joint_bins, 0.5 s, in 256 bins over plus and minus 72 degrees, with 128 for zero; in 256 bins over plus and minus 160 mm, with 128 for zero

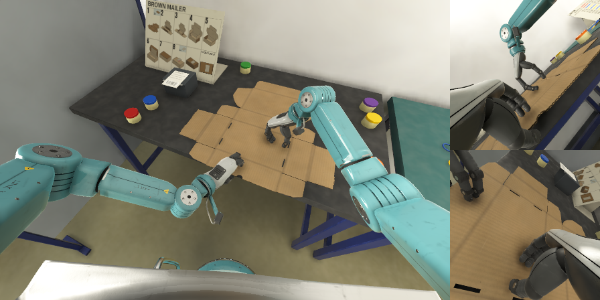R joints 49 14 -29 69 40 -83 -28, 565 -163 842, -16 -20 -97, 62 74 -26, 34, tips 15 21 124, 21 70 124, 4 71 125. L joints 63 28 -113 106 -39 -55 108, 444 -10 827, 48 -33 -81, -67 46 -59, 36, tips 15 -21 124, 21 -72 125, 4 -73 125. Torso joints 322. Base. Head 4 54. Camera 135 5 1368, 58 4 -81, 7 -100 0

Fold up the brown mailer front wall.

128 128 128 128 128 128 128 101 128 128 128 129 129 129 128 129 128 128 128 129 127 128 129 129 97 128 128 128 128 128 128 128 128 128 128 128 128 128 128 128
